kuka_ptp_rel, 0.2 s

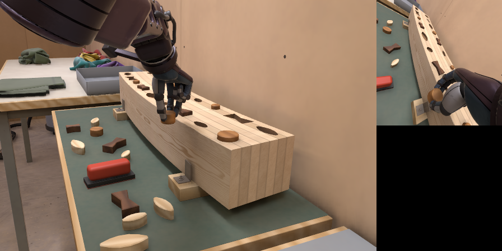R joints 47 49 -75 115 40 -51 29, 441 -83 937, 0 0 -100, 75 66 0, 23, tips 12 22 104, 20 58 105, 5 58 105, -9 35 47, -18 35 43. Torso joints 790. Base. Camera 215 -708 1126, 38 87 -31, 92 -39 1

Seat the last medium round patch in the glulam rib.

PTP_REL {A1 2.57, A2 -7.74, A3 0.16, A4 -2.17, A5 -1.69, A6 -6.01, A7 3.73}
GRIP(8.2)
